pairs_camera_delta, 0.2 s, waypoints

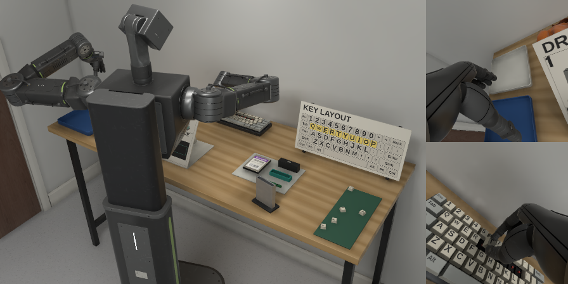R 100 -153 2136, 4 84 54, 60 -45 66, 4, tips 13 27 104, 13 51 105, 5 36 60, -8 34 53, -18 33 48. L -479 -281 1989, 4 84 54, -12 54 -83, 81, tips 13 10 103, 18 -89 104, 3 -90 105, -11 -90 102, -24 -88 86. Base. Camera 1096, -5 -84 -54

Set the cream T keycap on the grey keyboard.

R: position x=+0 y=+3 z=+7 rotation rx=+0.4 ry=+0.0 rz=-0.1 grip=-4 thumb thumb_x=+0 thumb_y=+4 thumb_z=-1 index index_x=+0 index_y=-3 index_z=-1 middle middle_x=+0 middle_y=+1 middle_z=+1 ring ring_x=+0 ring_y=+0 ring_z=+0 little little_x=+0 little_y=+0 little_z=+0 | L: position x=+0 y=+0 z=+0 rotation rx=+0.1 ry=+0.0 rz=+0.0
